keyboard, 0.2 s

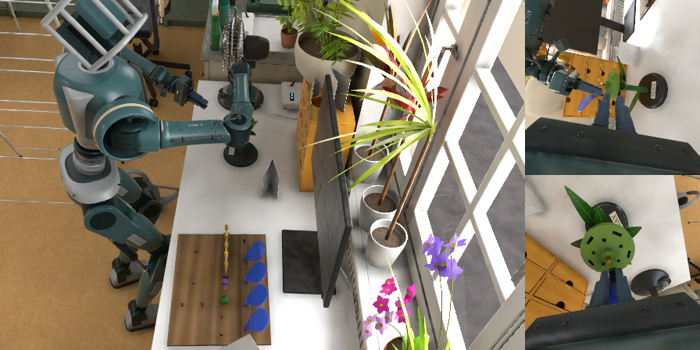R -2 1164 1484, 9 96 25, -93 -1 37, 13. L -158 1165 1511, 84 24 -48, -21 97 12, 11. Base. Camera 2111, 4 71 70, 100 -6 0

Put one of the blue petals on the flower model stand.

R> f2 x4
